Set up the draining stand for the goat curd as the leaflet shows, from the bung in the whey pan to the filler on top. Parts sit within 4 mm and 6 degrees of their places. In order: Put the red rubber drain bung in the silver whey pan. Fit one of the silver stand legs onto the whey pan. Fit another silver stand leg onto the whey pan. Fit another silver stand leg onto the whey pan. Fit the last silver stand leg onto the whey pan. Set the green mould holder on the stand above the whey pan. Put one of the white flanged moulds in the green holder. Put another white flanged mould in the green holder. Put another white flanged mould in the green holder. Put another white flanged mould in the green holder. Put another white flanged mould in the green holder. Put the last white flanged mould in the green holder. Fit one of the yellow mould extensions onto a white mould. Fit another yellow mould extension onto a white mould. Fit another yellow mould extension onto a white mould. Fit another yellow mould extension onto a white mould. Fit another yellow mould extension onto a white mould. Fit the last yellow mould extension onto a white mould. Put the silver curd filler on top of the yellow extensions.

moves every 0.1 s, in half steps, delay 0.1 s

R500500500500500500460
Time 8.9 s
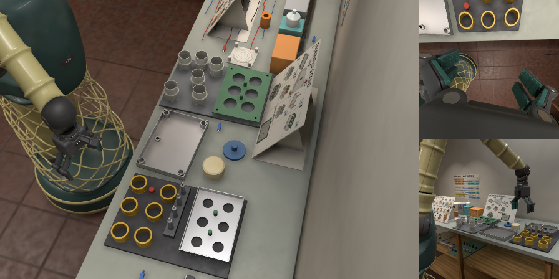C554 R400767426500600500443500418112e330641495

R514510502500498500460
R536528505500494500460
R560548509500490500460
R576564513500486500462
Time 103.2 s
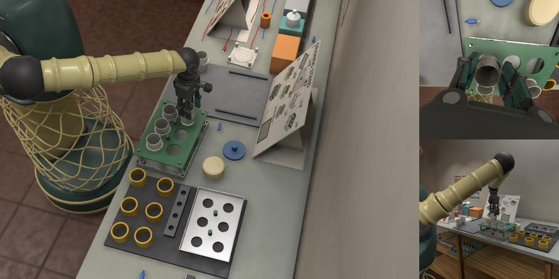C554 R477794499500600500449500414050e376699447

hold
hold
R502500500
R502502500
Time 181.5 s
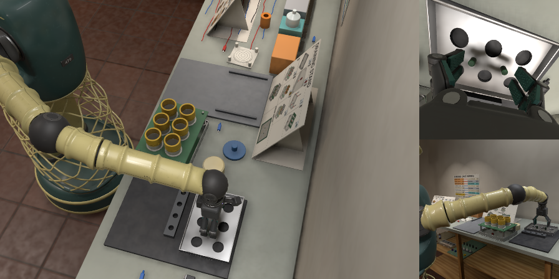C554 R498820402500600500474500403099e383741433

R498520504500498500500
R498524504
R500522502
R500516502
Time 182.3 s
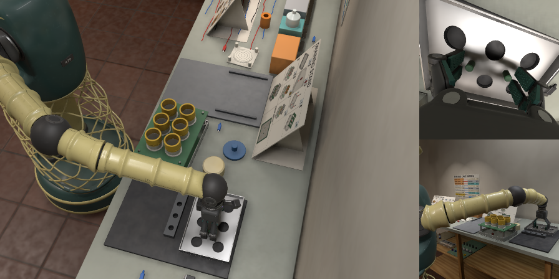C554 R497826402500600500475500403099e384743433

R500500502500500500460
R500500502500500500490
R500500500500500500490
R500500500500500500490
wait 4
R500470504e494492496
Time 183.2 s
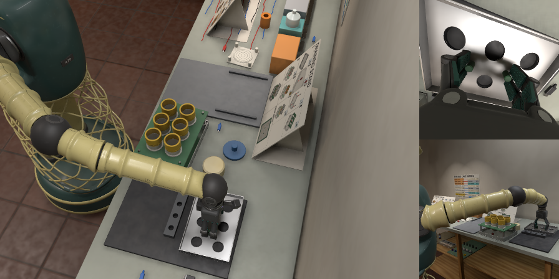C554 R497826402500600500475500403081e384743433

R498438508
R490406520
R483392534500502500500
R477394550e462428493
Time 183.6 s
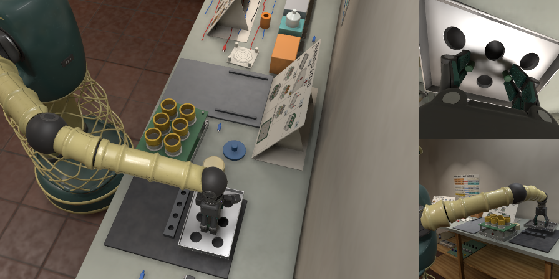C554 R497815404500600500475500403081e381737432

R473406566e458434491
R469420579500502500500
R467428587
R462438593502502502500e460444497
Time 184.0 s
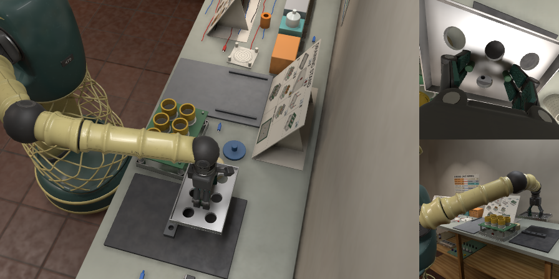C554 R491796417501600499473500404081e372722430

R460448595502504502500e460452497
R458458599e462454501
R456466603502502502500e468456505
R456474609502502502500e472460504
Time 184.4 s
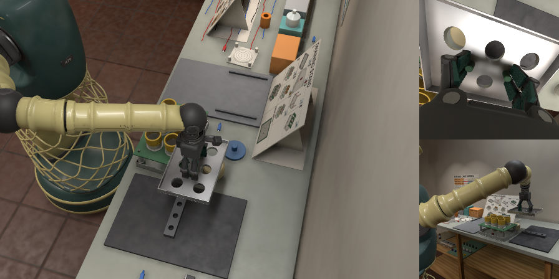C554 R482785437501600499471499404081e363710430

R458484609502504500500e478462506
R458490607e482466510
R456494607502502502500e486470512
R454498607502502502500e490472512
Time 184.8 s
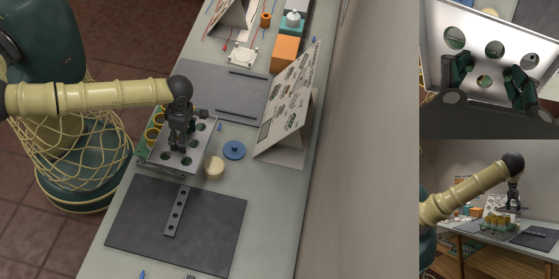C554 R473782460501600499469500405081e358702431

R454504603e492474512
R459512591500502500500e498480512
R467520575
R481530548502502502500
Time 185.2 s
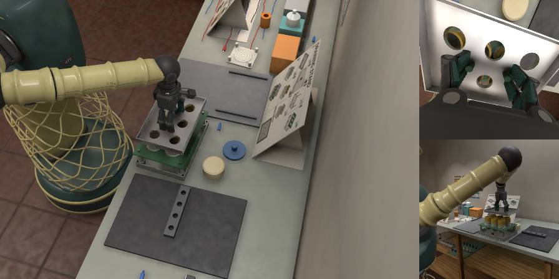C554 R462784483501600499467499406081e356695435

R492536522
R498524506
hold
hold
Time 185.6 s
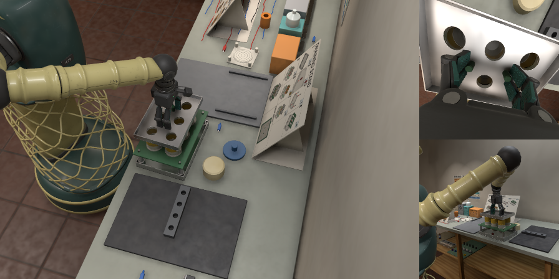C554 R460790487500600500466500406081e358696435

hold
R502500502
R502502504
R502506504e504508496
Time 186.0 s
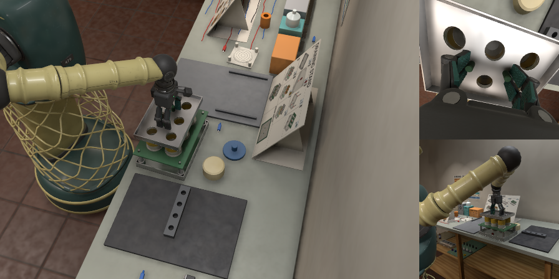C554 R460790487500600500466500406081e358696435

R500510502
R500514500
R500512500
R500506500
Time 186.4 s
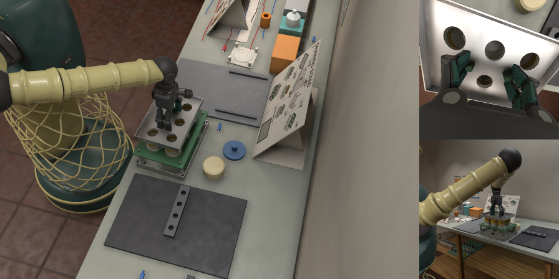C554 R461793487500600500466500406081e359698434

hold
hold
R498502500500500500514
hold
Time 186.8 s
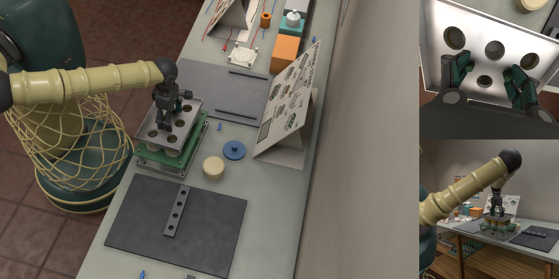C554 R461793487500600500466500406081e359698434

hold
hold
hold
hold
R500484500
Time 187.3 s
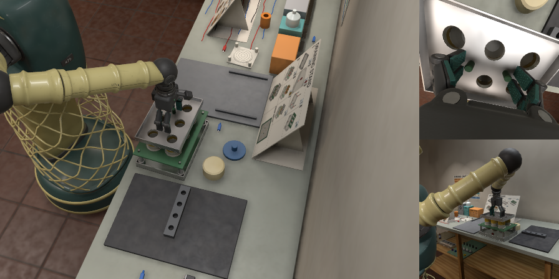C554 R460794487500600500466500406095e359698434

R500466500
R498448502e486482504
R494436504e480480504
R480424508e468470505
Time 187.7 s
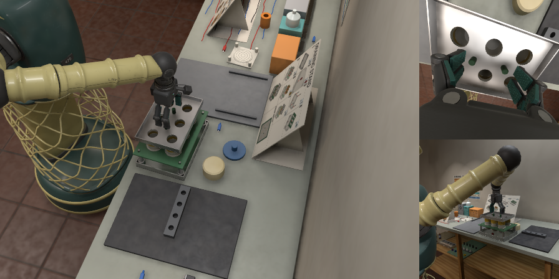C554 R460786487500600500466500406095e357696435

R462420515e458464503
R448430519e452464501
R446446521e452472499
R458466517e464482499
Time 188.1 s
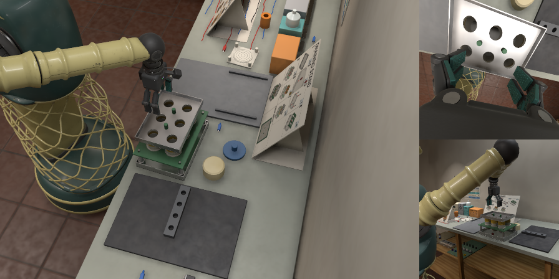C554 R450769491501600500466500406095e346687435

R472480512e478488498
R486492506
hold
hold
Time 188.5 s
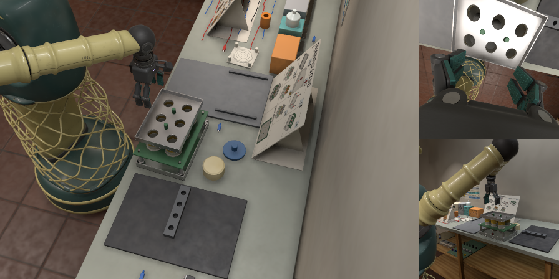C554 R446766492500600500466500406095e343685435

hold
hold
hold
hold
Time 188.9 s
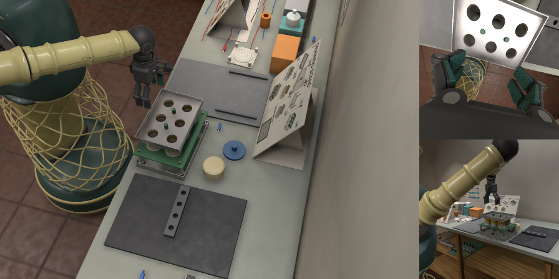C554 R446766492500600500466500406095e343686435

hold
hold
hold
hold
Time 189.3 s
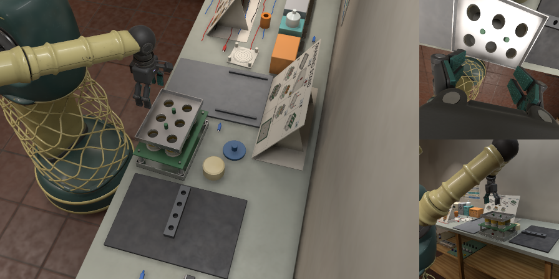C554 R446766492500600500466500406095e343686435

done
